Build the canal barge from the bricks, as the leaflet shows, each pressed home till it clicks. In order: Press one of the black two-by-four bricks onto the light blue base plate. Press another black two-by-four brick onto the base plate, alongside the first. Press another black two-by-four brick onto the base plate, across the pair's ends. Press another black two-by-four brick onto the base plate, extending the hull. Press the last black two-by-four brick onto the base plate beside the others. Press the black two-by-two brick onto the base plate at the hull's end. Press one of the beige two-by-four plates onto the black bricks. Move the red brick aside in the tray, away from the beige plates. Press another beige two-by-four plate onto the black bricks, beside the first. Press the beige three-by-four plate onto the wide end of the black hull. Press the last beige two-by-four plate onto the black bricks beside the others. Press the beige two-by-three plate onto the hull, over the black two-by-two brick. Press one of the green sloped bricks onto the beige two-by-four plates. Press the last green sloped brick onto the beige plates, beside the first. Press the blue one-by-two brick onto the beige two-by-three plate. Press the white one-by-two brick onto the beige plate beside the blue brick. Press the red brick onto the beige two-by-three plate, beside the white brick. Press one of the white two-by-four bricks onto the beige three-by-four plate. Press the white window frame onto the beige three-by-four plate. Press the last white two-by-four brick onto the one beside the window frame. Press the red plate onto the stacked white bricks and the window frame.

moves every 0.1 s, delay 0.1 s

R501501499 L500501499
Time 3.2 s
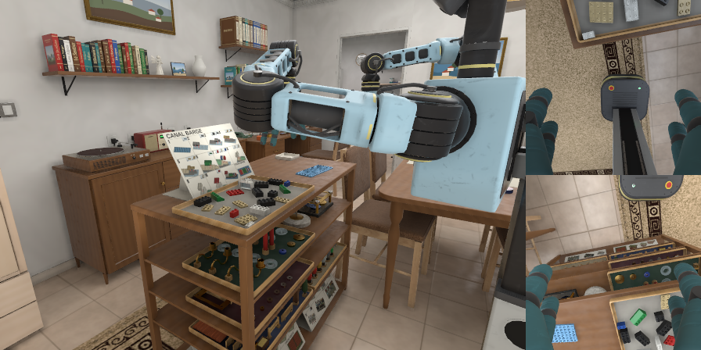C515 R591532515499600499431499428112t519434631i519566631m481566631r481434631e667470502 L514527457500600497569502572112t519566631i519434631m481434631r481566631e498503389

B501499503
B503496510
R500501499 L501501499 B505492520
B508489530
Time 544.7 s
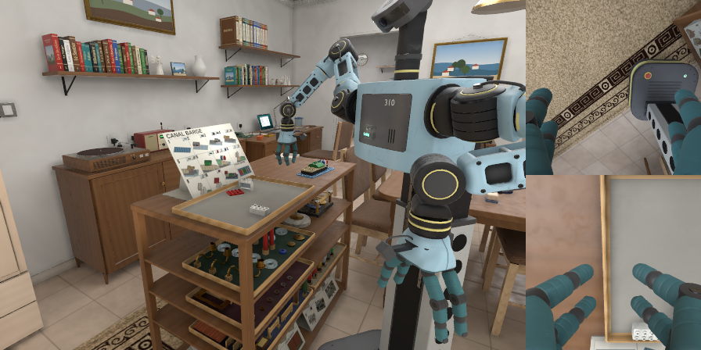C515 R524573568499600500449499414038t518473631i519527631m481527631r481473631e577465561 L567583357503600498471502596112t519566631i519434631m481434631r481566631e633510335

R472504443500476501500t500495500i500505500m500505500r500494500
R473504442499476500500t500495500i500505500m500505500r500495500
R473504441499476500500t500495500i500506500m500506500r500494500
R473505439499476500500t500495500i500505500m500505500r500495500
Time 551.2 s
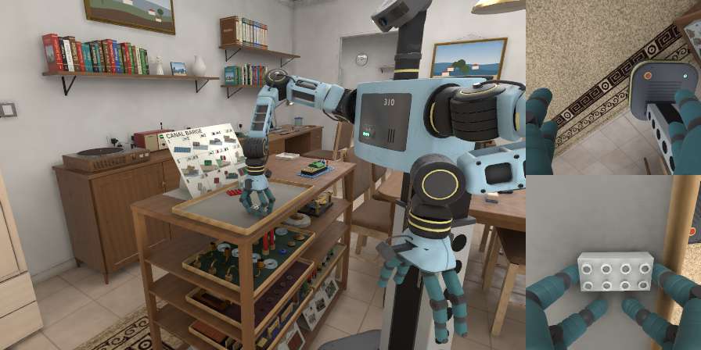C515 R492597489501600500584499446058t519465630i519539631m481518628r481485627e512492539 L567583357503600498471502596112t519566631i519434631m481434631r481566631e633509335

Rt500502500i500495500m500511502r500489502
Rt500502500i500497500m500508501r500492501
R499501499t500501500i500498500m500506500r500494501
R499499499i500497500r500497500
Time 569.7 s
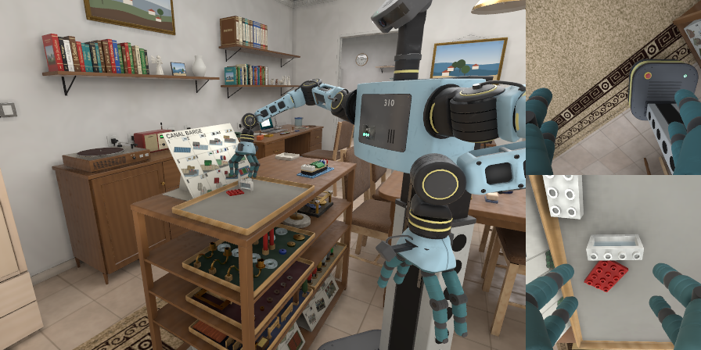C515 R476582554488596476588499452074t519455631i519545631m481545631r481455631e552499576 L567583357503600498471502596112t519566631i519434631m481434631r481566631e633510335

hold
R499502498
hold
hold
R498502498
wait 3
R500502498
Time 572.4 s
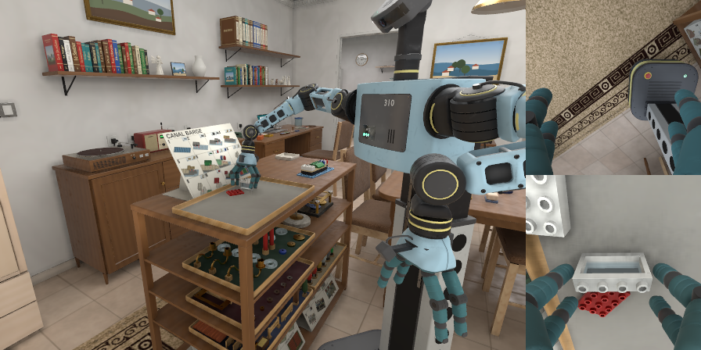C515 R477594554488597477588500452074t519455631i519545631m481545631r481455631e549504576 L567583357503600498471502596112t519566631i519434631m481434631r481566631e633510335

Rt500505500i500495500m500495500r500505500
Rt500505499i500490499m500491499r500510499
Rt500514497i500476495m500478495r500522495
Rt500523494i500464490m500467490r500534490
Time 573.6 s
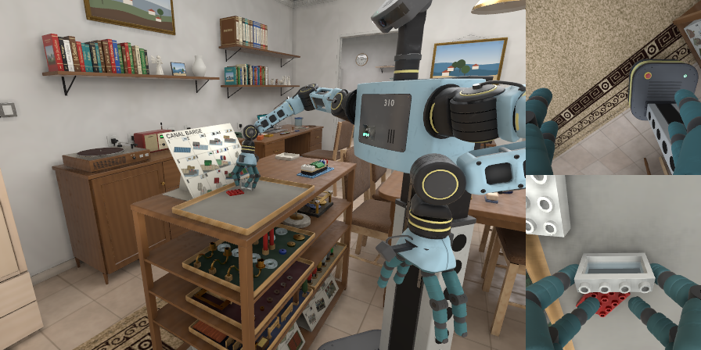C515 R477594554488597477588500452059t519464631i519538631m481524630r481476630e549504576 L567583357503600498471502596112t519566631i519434631m481434631r481566631e633510335

R499499498i500493500m500506501r500494501
R499496498t500505500r500496501
R499493497t500506500i500491499m500501500r500499500
R499491498t500508500i500487499m500497500r500503500
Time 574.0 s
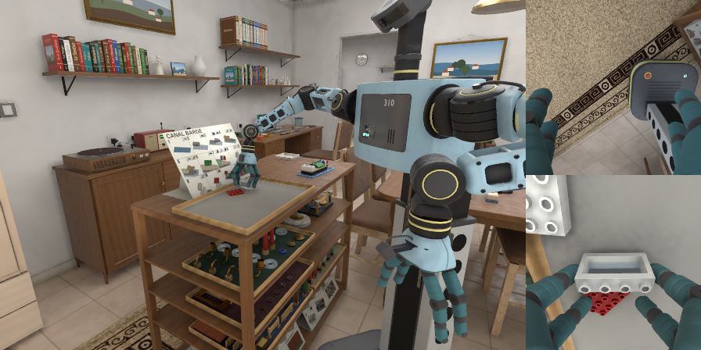C515 R477593554488597477588500452060t519464631i519539631m481531631r481470631e549504576 L567583357503600498471502596112t519566631i519434631m481434631r481566631e633510335

R500491498t500508499i500486498m500495499r500505499
R502490500
R504488502i500488499m500498499r500502499
R509486507t500506499i500490499m500502500r500498500
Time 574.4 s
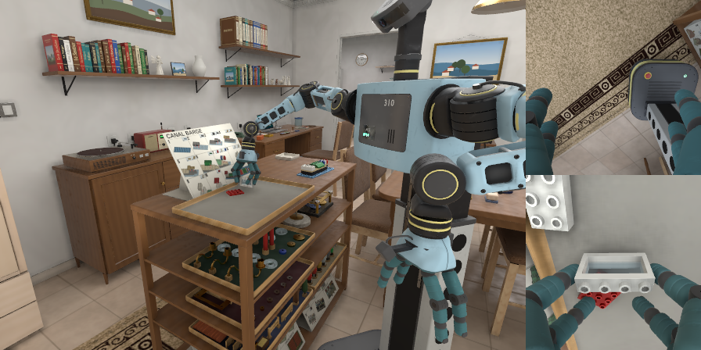C515 R477590554488597477588500452059t519464631i519539631m481527630r481474630e550502576 L567583357503600498471502596112t519566631i519434631m481434631r481566631e633510335

R514484511t500505500i500491500m500504501r500496501
R522483517i500492500m500504501r500496501
R529484522500500499500m500503501r500497501
R536485527500501499500t500506500i500490499m500501500r500499500
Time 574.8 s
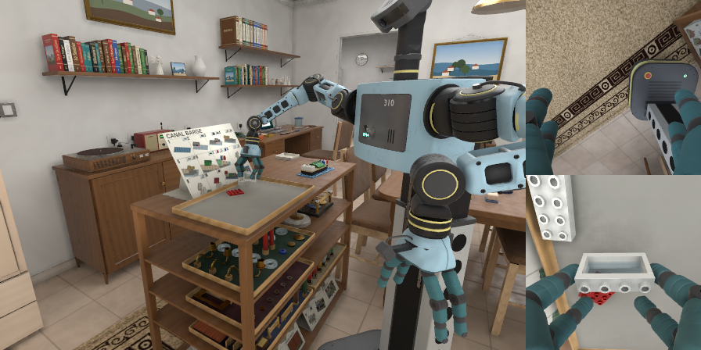C515 R482584558487597477588500452059t519464631i519539631m481530631r481471631e554495576 L567583357503600498471502596112t519566631i519434631m481434631r481566631e633510335

R541487530500502499500t500507499i500488499m500498499r500502499
R544488533500503499500t500508499m500497499r500503499e539476496
R545490534500503499500i500487499
R546490535500503499500t500507499i500488499
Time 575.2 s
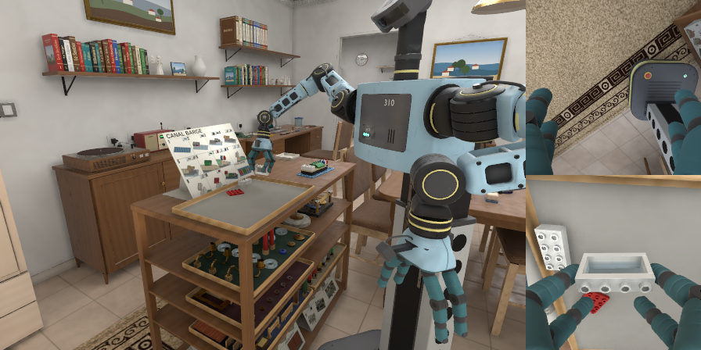C515 R495580568487597478587500450059t519464631i519539631m481529630r481472630e563485574 L567583357503600499471502596112t519566631i519434631m481434631r481566631e633510335

R547491535500503499500t500506499i500489499m500500501r500500501
R547491535500504499500i500490499m500501500r500499500
R548491535500504499500t500505500m500502501r500498501
R547492535500504499500i500492499m500503500r500497500
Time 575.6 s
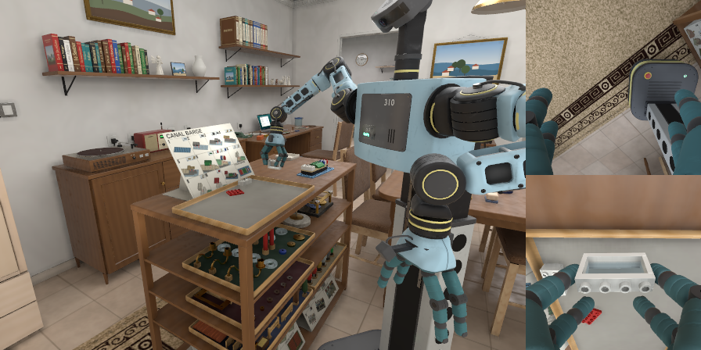C515 R512576582486597478584500446059t519464631i519539631m481529631r481472631e578478571 L567583357503600499471502596112t519566631i519434631m481434631r481566631e633509335

R547492535500504499500
R546493535500504498500i500491500m500501500r500499500
R546493535500504498500t500507499i500489499m500498499r500502499e529506495
R546495536500504498500t500508499i500486499m500495499r500505499
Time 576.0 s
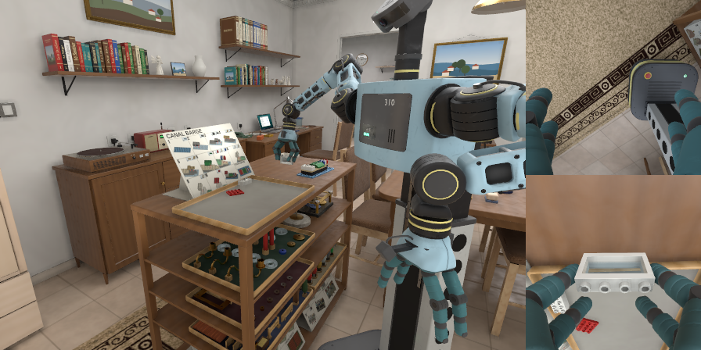C515 R525574592486597478582499443059t519464631i519539631m481531631r481470631e585477569 L567583357503600499471502596112t519566631i519434631m481434631r481566631e633509335

R546496535500504499500t500509499
R547498535t500508499i500487499m500497500r500503500
R548499535501504499500t500507499i500488499m500500501r500500501
R547501534t500506500i500490500m500503501r500497501
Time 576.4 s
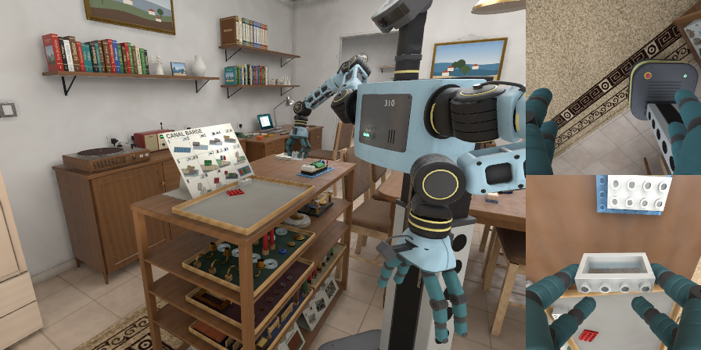C515 R539573604486597478580498440059t519464631i519539631m481526630r481474630e593478568 L567583357503600499471502596112t519566631i519434631m481434631r481566631e633510335

R545503532501503499500t500505500i500491500m500504501r500496501
R537510525500503499500t500504500i500492499m500504500r500496500
R525519517m500504500r500496500
R514526508i500491499m500501500r500499500
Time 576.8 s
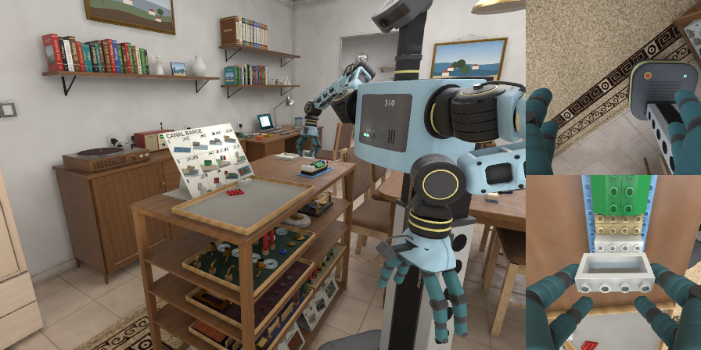C515 R553574614485597479578498437059t519464631i519539631m481530631r481470631e598481567 L567583357503600499471502596112t519566631i519434631m481434631r481566631e633510335

R506528503t500507499i500488499m500497500r500503500
R502523500t500509499i500485499m500494499r500506499
R500517498m500494499r500506499
R499511498t500508499i500487499m500497499r500503499
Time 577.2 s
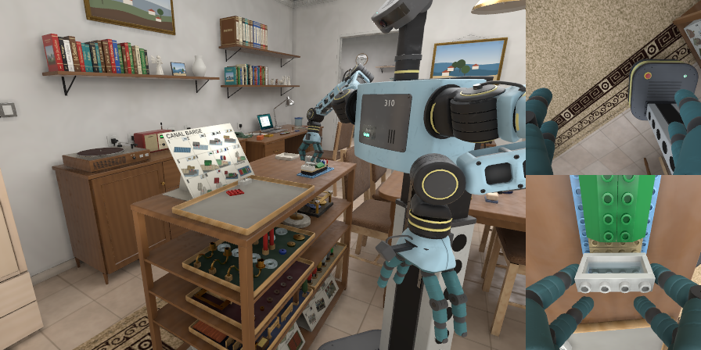C515 R556582616486597479577497437059t519464631i519539631m481528630r481473630e597486570 L567583357503600498471502596112t519566631i519434631m481434631r481566631e633510335

R499506498t500506499i500489499m500501500r500499500
Ri500490500m500504501r500496501
Rt500505500i500492500m500505501r500495501
Rt500504500
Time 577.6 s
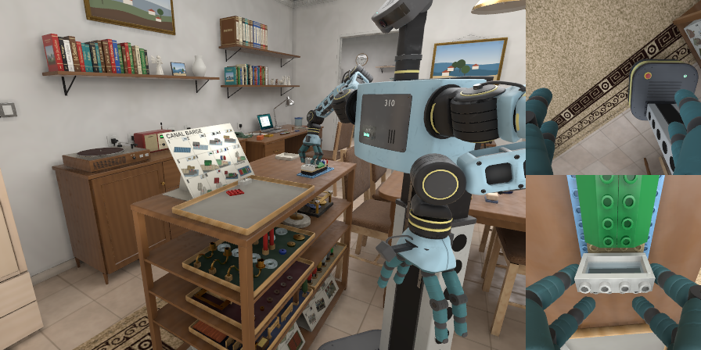C515 R556584616486597479577498437059t519464631i519539631m481528630r481473630e597487571 L567583357503600498471502596112t519566631i519434631m481434631r481566631e633510335

Ri500492499m500503500r500497500
Rt500506500i500490499m500500499r500500499
Rt500508499i500487498m500497499r500503499
Rt500509499i500485498m500494499r500506499
R500499498t500510499
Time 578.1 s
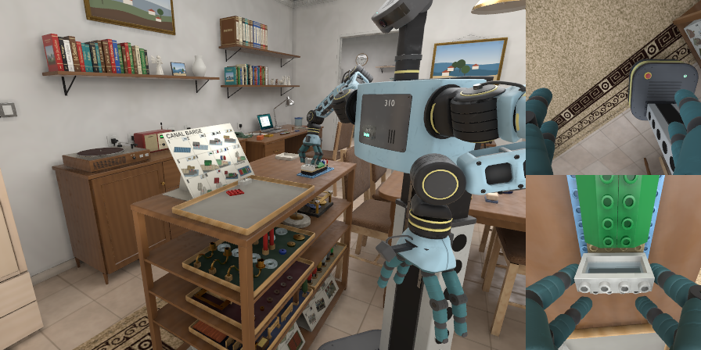C515 R556584616486597479577498437059t519464631i519539631m481530630r481471630e597487571 L567583357503600498471502596112t519566631i519434631m481434631r481566631e633510335

Rt500509499i500486499m500497500r500503500
Rt500507499i500488499m500501500r500499500
Rt500506499i500490499m500503501r500497501
Ri500491499m500505501r500495501
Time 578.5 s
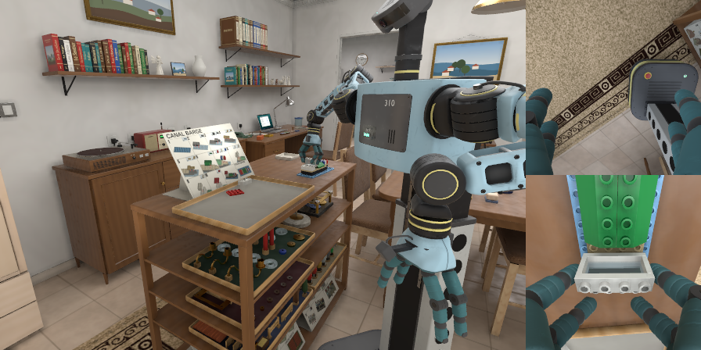C515 R556584616486597479577498437059t519464631i519539631m481526630r481474630e597487570 L567583357503600498471502596112t519566631i519434631m481434631r481566631e633510335

Rt500505500i500492500
Ri500493500m500504501r500496501
R499500497i500492499m500502500r500498500
R498500496501501500500t500507500i500489499m500498500r500502500
R498501495502501501500t500508499i500486498m500496499r500504499
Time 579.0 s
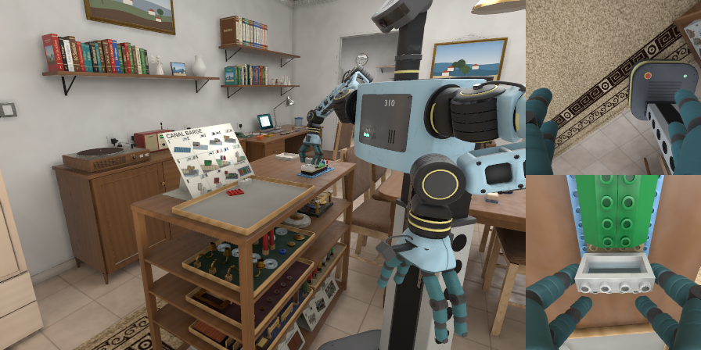C515 R556584616486597479577498437059t519464631i519539631m481531631r481470631e597487570 L567583357503600498471502596112t519566631i519434631m481434631r481566631e633510335

R497502494m500495499r500505499
R497504494502501501500i500487499
R498505495t500507499i500489499m500500501r500500501
R499505496t500506499i500491499m500503500r500497500
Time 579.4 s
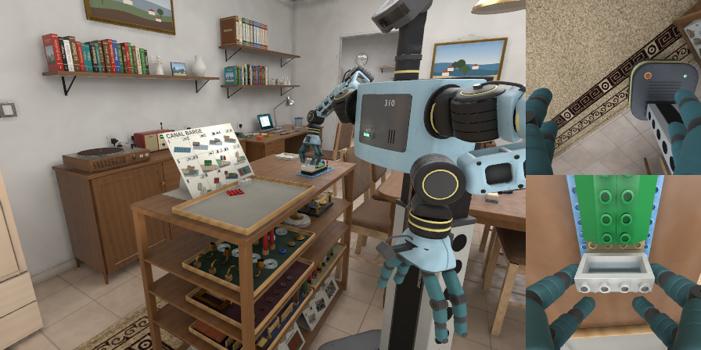C515 R555584615485597481577500436059t519464631i519539631m481527630r481474630e597486570 L567583357503600498471502596112t519566631i519434631m481434631r481566631e633510335

R499504497t500505500i500492500m500504501r500496501
Rm500504500r500496500
Rt500504500i500493500
Rt500506499i500490499m500500499r500500499
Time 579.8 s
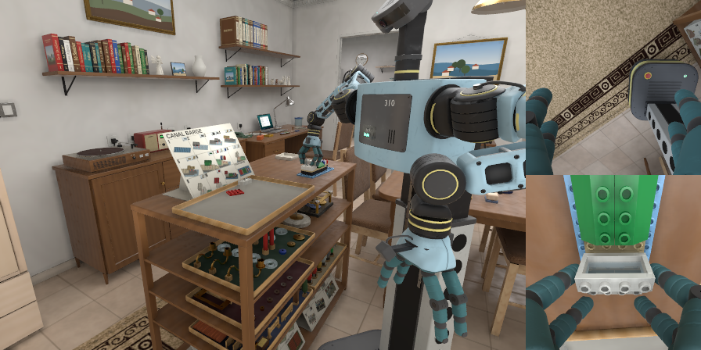C515 R555586615484597481576500435059t519464631i519539631m481530631r481471631e597486570 L567583357503600498471502596112t519566631i519434631m481434631r481566631e633510335

Rt500507499i500487499m500496500r500504500
Rt500509499i500484498m500494499r500506499
Ri500486498
Rt500507499i500487499m500499500r500501500
R498500497t500506499i500490499m500502500r500498500
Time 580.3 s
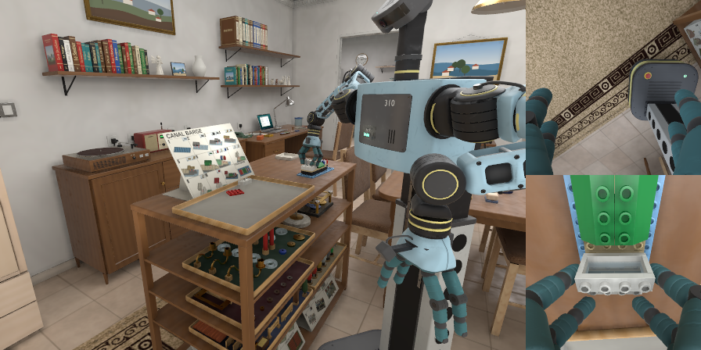C515 R555586615484597481576500435058t519464631i519539631m481526630r481475630e597486570 L567583357503600498471502596112t519566631i519434631m481434631r481566631e633510335

Rt500505500i500491500m500504501r500496501
R498501497i500492500m500505501r500495501
Rt500504500i500493500
R499502497t500505499i500491499m500502500r500498500
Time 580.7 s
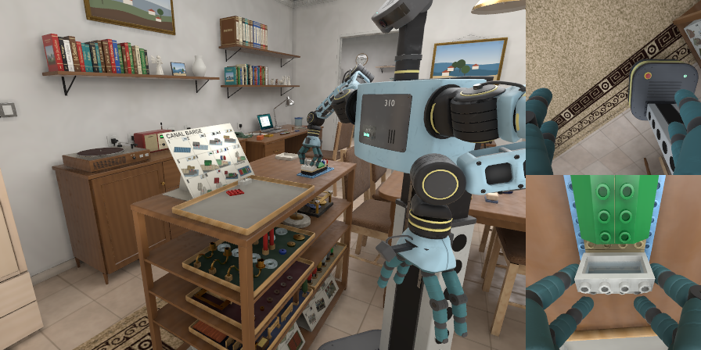C515 R555586614484597482576500435059t519464631i519539631m481530631r481471631e597486570 L567583357503600498471502596112t519566631i519434631m481434631r481566631e633510335

R499502497t500507499i500489499m500498500r500502500
R499502497t500508499i500486498m500495499r500505499
R499502498
Ri500487498m500497499r500503499
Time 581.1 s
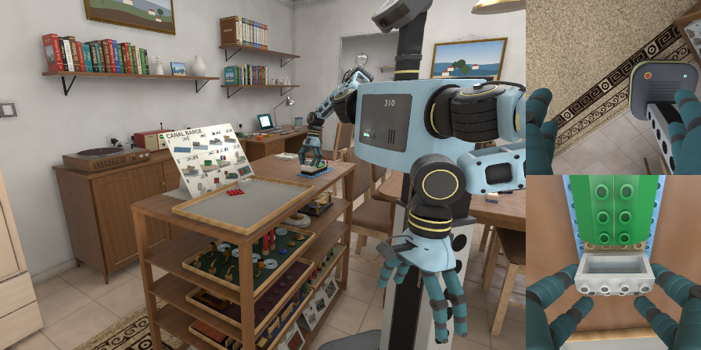C515 R555586614484597482576500435059t519464631i519539631m481528631r481472631e597486570 L567583357503600498471502596112t519566631i519434631m481434631r481566631e633510335

Rt500507499i500489499m500501500r500499500
Rt500506500i500491500m500503501r500497501
Rt500505500i500492500m500504501r500496501
Ri500493500m500504501r500496501
Rt500503500i500494500m500502500r500498500
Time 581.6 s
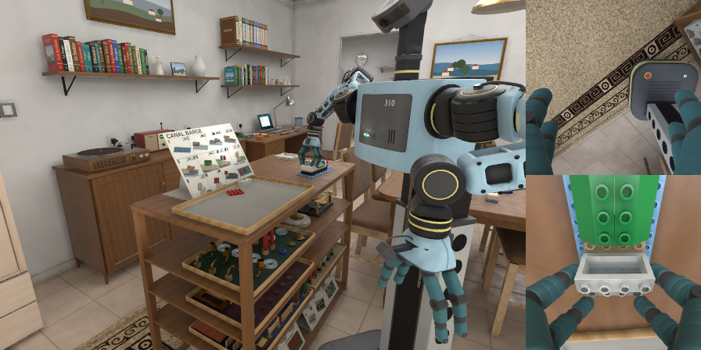C515 R555587614484597482576500435059t519464631i519539631m481530631r481471631e597486570 L567583357503600498471502596112t519566631i519434631m481434631r481566631e633510335

Rt500501500i500498500m500499500r500501500
Rt500499500i500501500m500499500r500501500
Rt500497500i500503500m500501500r500499500
Rt500495500i500505500m500504500r500496500
Rt500487500i500513500m500517500r500483500
Rt500492500i500509500
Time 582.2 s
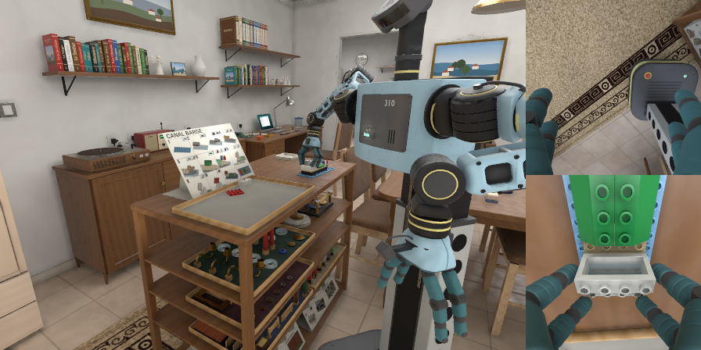C515 R555587614484597481576500435067t519459631i519543631m481532631r481469631e597487570 L567583357503600498471502596112t519566631i519434631m481434631r481566631e633510335

Ri500502500r500487500
hold
hold
hold
Rr500499500
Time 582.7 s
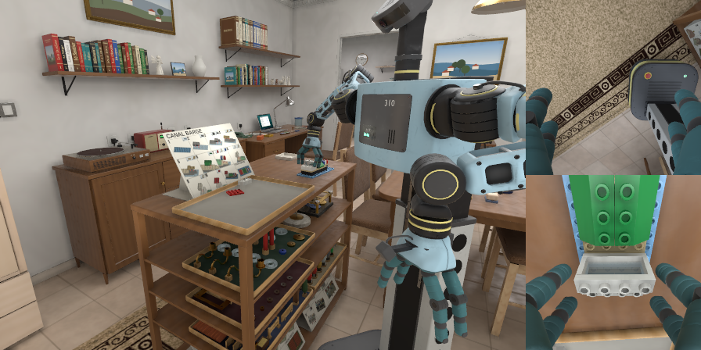C515 R555587614484597481576500435078t519453631i519547631m481546631r481453631e597486570 L567583357503600498471502596112t519566631i519434631m481434631r481566631e633510335

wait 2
R499498498
R499496498
R499492498
R499489498
R499487498503500497500
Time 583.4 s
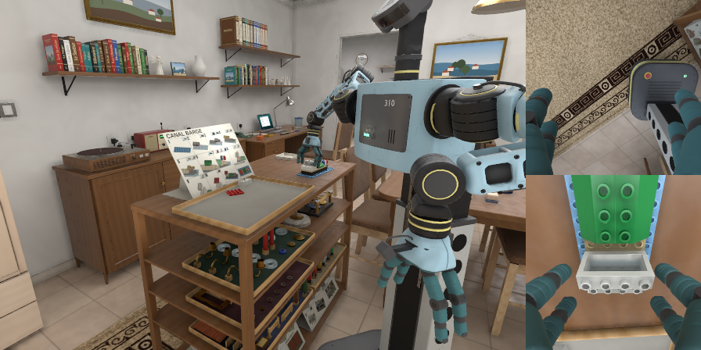C515 R555585614484597482576500435078t519453631i519547631m481546631r481453631e597486570 L567583357503600498471502596112t519566631i519434631m481434631r481566631e633510335

R499486498506500494500
R498486497509500491500e492484496
R498486497512500489500
R499488496512500489500
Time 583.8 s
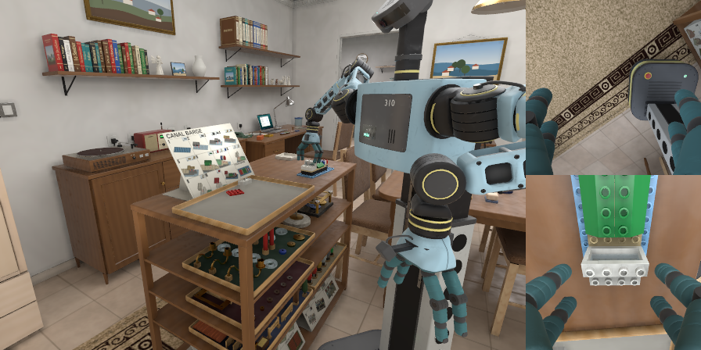C515 R555581614490599488576500435078t519453631i519547631m481546631r481453631e596481568 L567583357503600498471502596112t519566631i519434631m481434631r481566631e633510335

R499491497511500490500
hold
hold
R499500498
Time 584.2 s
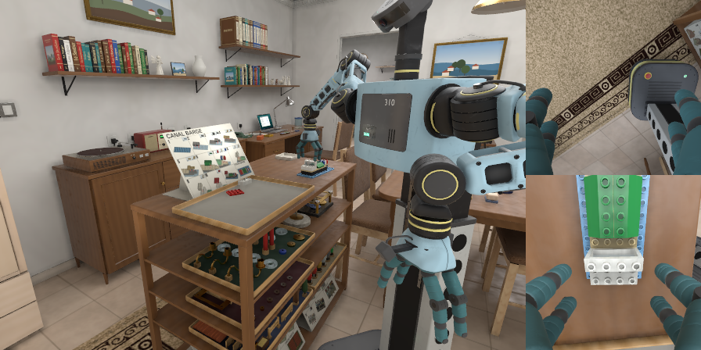C515 R555578614500600499576499435078t519453631i519547631m481546631r481453631e591473566 L567583357503600498471502596112t519566631i519434631m481434631r481566631e633510335

Rt500504500i500496500m500495500r500505500
hold
Rt500504500i500496500m500495500
Rt500504500i500496500m500495500r500505500
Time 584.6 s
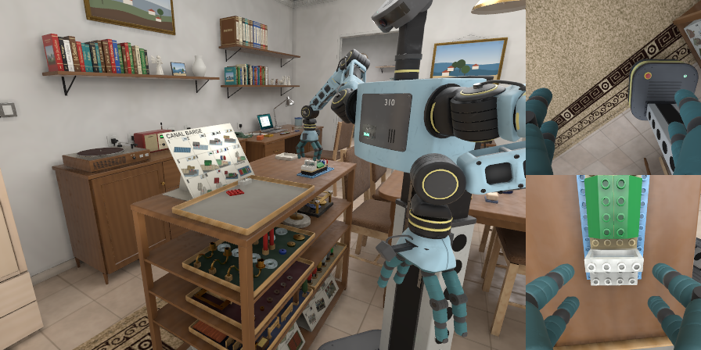C515 R555578614500600499576499435072t519456631i519544631m481543631r481457631e591473565 L567583357503600498471502596112t519566631i519434631m481434631r481566631e633510335

Rt500504500i500496500m500495500r500505500
Rt500505500i500496500m500495500r500505500
Rt500505500i500496500m500495500r500505500
Rt500505500i500495500m500495500r500505500
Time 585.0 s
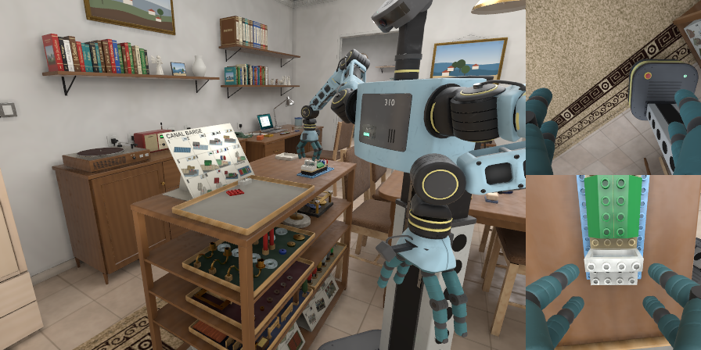C515 R555578614500600499576499435063t519461631i519540631m481538631r481462631e591473565 L567583357503600498471502596112t519566631i519434631m481434631r481566631e633510335

Rt500505500m500495500r500505500
Rt500505500i500495500m500495500r500505500
Rt500505500i500495500m500495500r500505500
Rt500505500i500495500m500495500r500505500
